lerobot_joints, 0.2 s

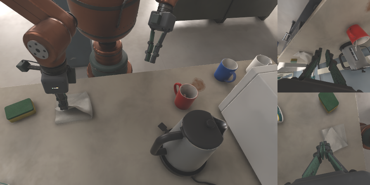R joints 36 124 -57 127 102 -64 -27, 316 -606 121, -9 -10 -99, -71 70 0, 1. L joints 102 30 -98 118 51 -32 30, 455 -241 151, 15 -65 -74, 94 -14 31, 17. Torso joints 409. Camera 675 -750 643, -27 53 -81, 84 54 8
{"right_j1.pos": 36.3, "right_j2.pos": 124.1, "right_j3.pos": -57.1, "right_j4.pos": 126.9, "right_j5.pos": 102.3, "right_j6.pos": -64.1, "right_j7.pos": -26.6, "right_grip.pos": 1, "left_j1.pos": 102.3, "left_j2.pos": 30.3, "left_j3.pos": -98.2, "left_j4.pos": 118.4, "left_j5.pos": 51.4, "left_j6.pos": -31.8, "left_j7.pos": 29.7, "left_grip.pos": 12, "t1.pos": 408.5}

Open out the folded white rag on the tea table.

{"right_j1.pos": 38.4, "right_j2.pos": 115.1, "right_j3.pos": -48.0, "right_j4.pos": 126.3, "right_j5.pos": 100.0, "right_j6.pos": -78.9, "right_j7.pos": -17.1, "right_grip.pos": 0, "left_j1.pos": 102.3, "left_j2.pos": 30.3, "left_j3.pos": -98.2, "left_j4.pos": 118.4, "left_j5.pos": 51.4, "left_j6.pos": -31.7, "left_j7.pos": 29.7, "left_grip.pos": 12, "t1.pos": 408.5}
